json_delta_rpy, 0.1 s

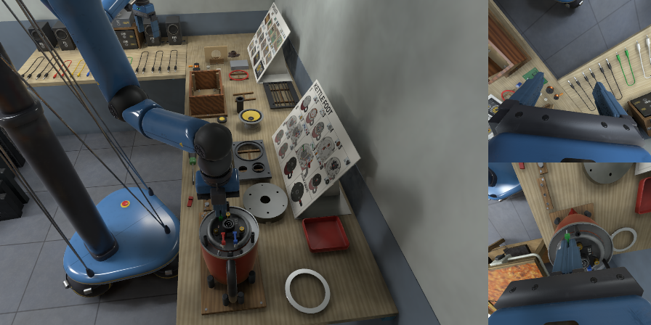R 116 -665 221, 0 0 -100, 77 -63 1, 3. L 520 310 270, 0 0 -100, -16 99 0, 94. Base. Camera -160 -1035 841, 49 51 -70, 72 -69 0

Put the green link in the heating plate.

{"right": {"position": {"x": 0.0, "y": -0.1, "z": 0.5}, "rotation": {"roll": 0.2, "pitch": 0.1, "yaw": 0.0}, "grip": 0.18}}
